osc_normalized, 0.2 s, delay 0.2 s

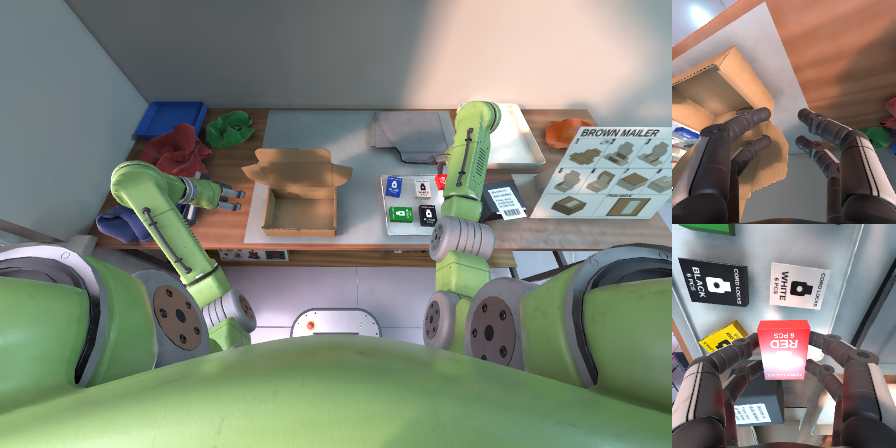R 565 -378 90, 3 -17 -99, 100 9 2, 46, tips 18 -31 146, 18 32 146, -18 31 146, -18 -31 146. L 465 306 149, 45 -25 -86, 42 90 -4, 29, tips 18 23 147, 18 -23 147, -18 -23 147, -18 22 147. Base. Head 0 64. Camera 95 0 725, 44 0 -90, 0 -100 0

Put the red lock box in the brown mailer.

[-0.073, 0.199, 0.012, 0.019, -0.011, 0.209, 0.50, 0.000, 0.000, 0.000, 0.000, 0.000, 0.000, 0.000, 0.000, 0.000, 0.000, 0.000, 0.000, 0.000, 0.000, 0.000, 0.000, 0.000, 0.000, 0.53, 0.000, 0.000, 0.000, 0.000, 0.000, 0.000, 0.000, 0.000, 0.000, 0.000, 0.000, 0.000, 0.000, 0.000, 0.000, 0.000, 0.000]
